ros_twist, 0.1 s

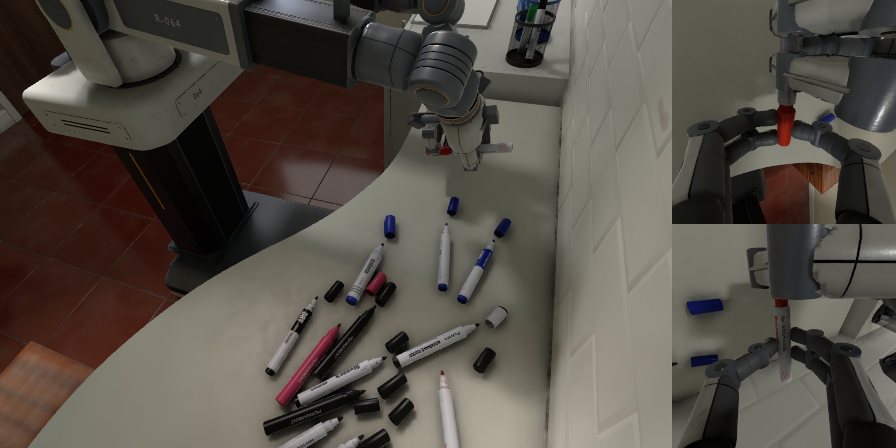R 648 -94 98, 22 53 -82, -14 85 51, 9, tips 0 -13 144, 12 13 146, -12 13 146. L 583 -94 66, 16 -53 -83, -12 -85 51, 9, tips 0 14 129, 12 -12 130, -12 -11 130. Camera 657 -664 536, -31 58 -75, 93 36 -10

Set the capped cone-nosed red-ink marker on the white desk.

right_twist: {linear: {x: 0.000, y: 0.000, z: 0.000}, angular: {x: 0.00, y: 0.00, z: 0.00}}
right_gripper: {position: 0.000}
right_thumb: {thumb_x: 0.000, thumb_y: 0.000, thumb_z: 0.000}
right_index: {index_x: 0.000, index_y: 0.000, index_z: 0.000}
right_middle: {middle_x: 0.000, middle_y: 0.000, middle_z: 0.000}
left_twist: {linear: {x: 0.006, y: 0.011, z: -0.003}, angular: {x: 0.00, y: 0.00, z: 0.00}}
left_gripper: {position: 0.000}
left_thumb: {thumb_x: 0.000, thumb_y: 0.000, thumb_z: 0.000}
left_index: {index_x: 0.000, index_y: 0.000, index_z: 0.000}
left_middle: {middle_x: 0.000, middle_y: 0.000, middle_z: 0.000}
